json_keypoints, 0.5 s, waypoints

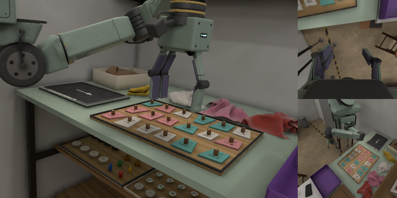R 500 -318 199, 0 0 -100, 29 -96 0, 84. Base. Camera 248 -711 319, 43 86 -26, 90 -42 9
{"arm": {"points": [499.6, -318.4, 319.3, 484.6, -268.3, 199.3, 515.4, -368.1, 199.2]}, "base": [0.0, 0.0, 0.000]}

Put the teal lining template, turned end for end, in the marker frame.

{"arm": {"points": [589.0, -227.8, 233.5, 566.9, -215.1, 113.5, 611.3, -240.4, 113.5]}, "base": [-0.2, -0.2, 0.000]}
